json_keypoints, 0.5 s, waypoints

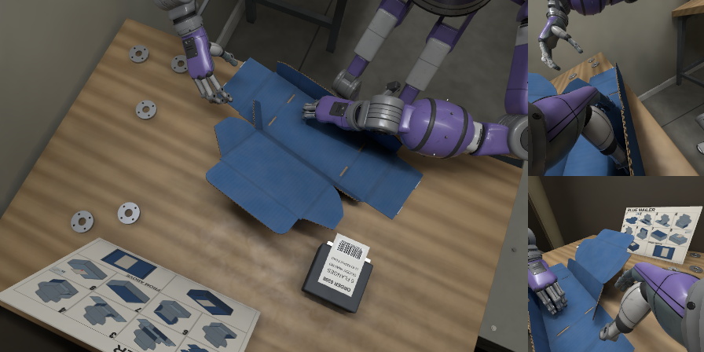R 531 -262 933, -26 50 -82, 89 45 -1, 80, tips 15 0 125, 21 94 126, 4 94 126, -12 95 122. L 427 -31 823, -14 -2 -99, -17 99 0, 96, tips 15 12 123, 21 -106 124, 4 -106 125, -13 -107 122. Base. Camera 888 93 1792, -24 -17 -96, -57 82 -1
{"right": {"points": [562.2, -322.0, 1031.8, 486.3, -284.2, 933.3, 575.0, -238.9, 932.7], "thumb": [14.9, -0.4, 124.6], "index": [20.8, 94.3, 125.6], "middle": [4.1, 94.0, 125.6], "ring": [-12.1, 95.3, 121.7]}, "left": {"points": [444.0, -28.3, 942.1, 417.2, 26.0, 823.3, 437.1, -88.3, 823.3], "thumb": [14.7, 12.0, 123.0], "index": [21.0, -105.7, 124.2], "middle": [3.7, -106.4, 125.0], "ring": [-12.5, -107.1, 121.8]}, "base": [0.0, 0.0, 0.000]}

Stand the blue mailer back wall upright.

{"right": {"points": [562.0, -322.3, 1031.8, 486.1, -284.5, 933.3, 574.8, -239.2, 932.7], "thumb": [15.0, -0.7, 124.6], "index": [20.7, 94.4, 125.6], "middle": [4.1, 94.2, 125.6], "ring": [-12.1, 95.7, 121.8]}, "left": {"points": [444.4, -27.6, 941.4, 417.7, 26.3, 822.5, 438.1, -87.9, 822.7], "thumb": [14.9, 12.1, 123.2], "index": [21.0, -105.9, 124.2], "middle": [3.7, -106.6, 125.0], "ring": [-12.5, -106.6, 121.8]}, "base": [-7.5, -4.3, 0.011]}
